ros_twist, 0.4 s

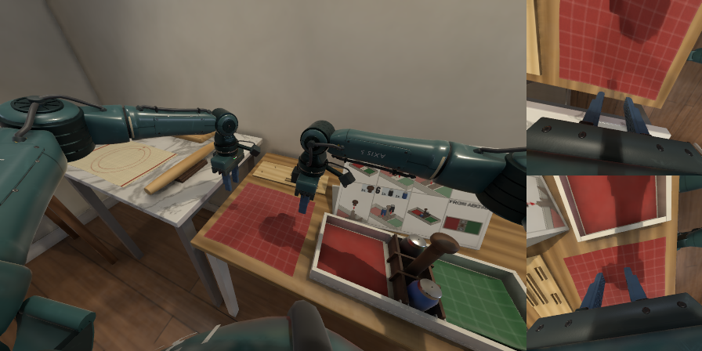R 484 -31 129, 0 0 -100, -98 21 0, 35. L 535 207 127, 0 0 -100, -98 21 0, 35. Base. Camera 114 17 505, 78 16 -61, 20 -98 0

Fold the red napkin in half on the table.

right_twist: {linear: {x: 0.005, y: -0.002, z: -0.147}, angular: {x: 0.00, y: 0.00, z: 0.00}}
right_gripper: {position: 0.035}
left_twist: {linear: {x: 0.010, y: 0.004, z: -0.145}, angular: {x: 0.00, y: 0.01, z: -0.02}}
left_gripper: {position: 0.035}
cmd_vel: {linear: {x: 0.000, y: 0.000}, angular: {z: 0.000}}
